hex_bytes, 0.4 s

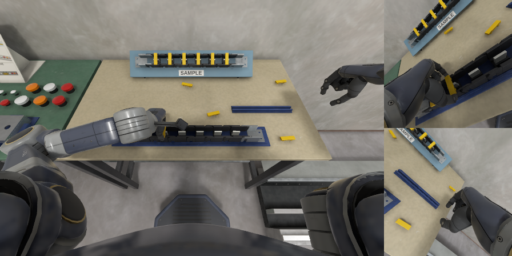R 440 342 332, 0 100 0, -17 0 99, 19, tips 15 23 124, 15 70 125, 7 43 74, -10 40 66, -22 39 59. L -111 471 284, 0 100 0, -1 0 -100, 34, tips 16 -13 124, 14 -79 125, 6 -45 63, -10 -43 56, -22 -41 51. Base. Head 0 58. Camera 1371, 0 85 53, 100 0 0

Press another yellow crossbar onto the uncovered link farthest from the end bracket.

8038007FE800800800CE18008008008008008008008008008008008008008008007FA8037F08008008008CC80487F80280378780280080D82880380681E7FB80D80D800800800800800
